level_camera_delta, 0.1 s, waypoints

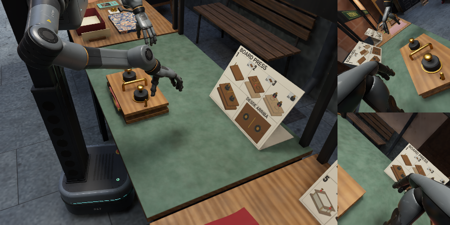R -21 685 955, 0 100 0, 85 0 52, 96, tips 17 -9 123, 29 103 124, 6 103 125, -18 103 121. L -140 684 1413, 0 100 0, -57 0 82, 96, tips 17 9 123, 29 -103 125, 6 -103 125, -18 -103 121. Base. Camera 899, 0 65 76, 100 1 0

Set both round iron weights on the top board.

R520495473499504500499t500497499i500502499m500503500r500503500 L508495527499499500501t500503499i500498499m500497499r500497500 B500500500
